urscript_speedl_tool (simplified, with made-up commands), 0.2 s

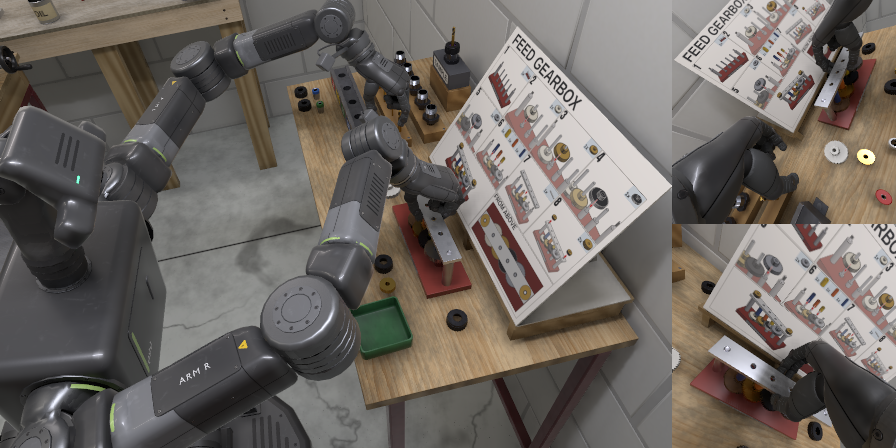R 104 679 620, 0 100 0, 98 0 20, 26, tips 15 26 124, 23 67 125, 6 67 125, -10 43 56, -22 42 51. L 44 639 853, 0 100 0, -93 0 38, 23, tips 15 -20 124, 15 -74 125, 6 -44 74, -10 -40 66, -21 -39 59. Base. Camera 782, -8 74 66, 99 10 0

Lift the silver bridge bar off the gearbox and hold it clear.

right: speedl(in_tool([0.000, 0.000, -0.027, 0.00, 0.00, 0.00]), a=5)
right: rq_move(225)
right: set_thumb([0.000, 0.000, 0.000])
right: set_index([0.000, 0.000, 0.000])
right: set_middle([0.000, 0.000, 0.000])
right: set_ring([0.000, 0.000, 0.000])
right: set_little([0.000, 0.000, 0.000])
left: speedl(in_tool([0.000, 0.000, 0.000, 0.00, 0.00, 0.00]), a=5)
left: rq_move(193)
left: set_thumb([0.000, 0.000, 0.000])
left: set_index([0.000, 0.000, 0.000])
left: set_middle([0.000, 0.000, 0.000])
left: set_ring([0.000, 0.000, 0.000])
left: set_little([0.000, 0.000, 0.000])
set_base([0.000, 0.000, 0.00])
